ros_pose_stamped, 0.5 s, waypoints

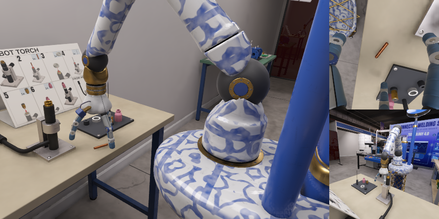R 484 4 49, 0 0 -100, 95 -30 0, 142, tips 0 -81 147, 71 41 147, -71 41 147. Camera -16 543 450, 40 -83 -38, -88 -46 7
pose: {position: {x: 0.4838, y: 0.0045, z: 0.0492}, orientation: {x: 0.807, y: 0.590, z: 0.001, w: 0.000}}
gripper: {position: 0.1421}
thumb: {thumb_x: 0.0000, thumb_y: -0.0811, thumb_z: 0.1466}
index: {index_x: 0.0707, index_y: 0.0408, index_z: 0.1468}
middle: {middle_x: -0.0707, middle_y: 0.0407, middle_z: 0.1466}

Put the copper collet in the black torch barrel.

pose: {position: {x: 0.4847, y: 0.0050, z: 0.0436}, orientation: {x: 0.817, y: 0.577, z: 0.001, w: 0.000}}
gripper: {position: 0.1096}
thumb: {thumb_x: 0.0000, thumb_y: -0.0639, thumb_z: 0.1469}
index: {index_x: 0.0531, index_y: 0.0308, index_z: 0.1471}
middle: {middle_x: -0.0521, middle_y: 0.0301, middle_z: 0.1469}
